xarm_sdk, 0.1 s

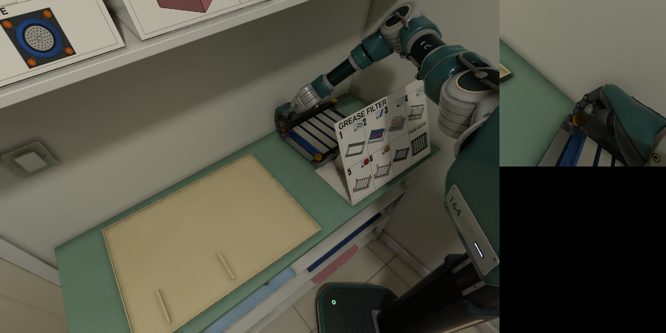R 363 -621 906, 0 0 -100, 70 -72 0, 2, tips 3 34 125, 28 58 126, 7 45 69, -10 42 63, -21 40 56. Base. Camera 416 225 1649, 8 -65 -76, -100 -4 -7
arm.set_servo_cartesian([362.8, -621.0, 906.5, -179.8, 0.0, 44.2])
arm.set_gripper_position(19)
arm.move_thumb(2.5, 33.9, 125.3)
arm.move_index(28.3, 57.8, 126.0)
arm.move_middle(6.8, 44.5, 68.9)
arm.move_ring(-10.0, 41.7, 62.5)
arm.move_little(-20.8, 40.4, 55.8)
base.move(0.0, 0.0, 0.0)

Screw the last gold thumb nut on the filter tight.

arm.set_servo_cartesian([363.0, -620.7, 906.4, -179.8, 0.0, 44.1])
arm.set_gripper_position(0)
arm.move_thumb(12.5, 41.0, 123.3)
arm.move_index(22.3, 50.8, 122.0)
arm.move_middle(6.8, 44.5, 68.1)
arm.move_ring(-10.0, 41.7, 62.6)
arm.move_little(-20.7, 40.4, 55.8)
base.move(0.0, 0.1, 0.0)
